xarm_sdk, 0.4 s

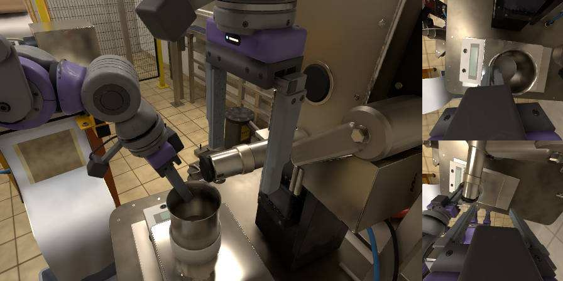R 449 -121 364, 0 0 -100, 0 -100 0, 80. L 450 22 183, 34 -9 -94, 0 -100 10, 6. Camera 292 -285 542, 48 67 -57, 82 -58 1
right.set_servo_cartesian([449.1, -121.0, 363.8, -180.0, 0.0, 0.0])
right.set_gripper_position(850)
left.set_servo_cartesian([450.4, 21.9, 182.7, 174.0, -19.7, 2.0])
left.set_gripper_position(68)

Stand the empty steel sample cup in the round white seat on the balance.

left.set_servo_cartesian([450.8, 21.9, 163.4, 173.8, -19.7, 2.1])
left.set_gripper_position(0)
